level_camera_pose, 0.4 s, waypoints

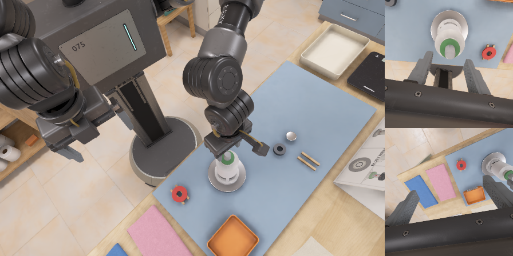R -238 410 195, 0 100 0, 82 0 57, 110. L 24 592 231, 0 100 0, -80 0 -60, 54. Base. Camera 840, -11 88 45, 99 12 0
R440603299500600500582500557110 L506648308500600500420500440054 B500500500

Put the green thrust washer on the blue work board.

R441603299 L506651308500600500418500443054
